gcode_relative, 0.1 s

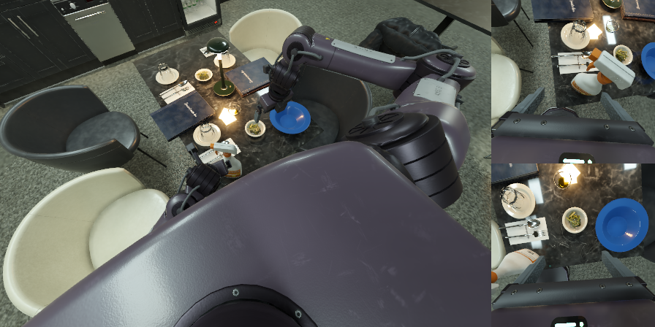R 431 -379 266, 20 -2 -98, -7 -100 1, 110. L 366 -72 232, 46 -21 -86, -21 -97 12, 110. Camera 103 -37 805, 34 -23 -91, -57 -82 0

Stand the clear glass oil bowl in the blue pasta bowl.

T1 G91 G1 X13.6 Y0.7 Z-1.4 A-0.1 B-1.1 C-0.3 S110.0
T2 G91 G1 X-0.7 Y-2.3 Z0.2 A-1.0 B-3.0 C-0.9 S110.0
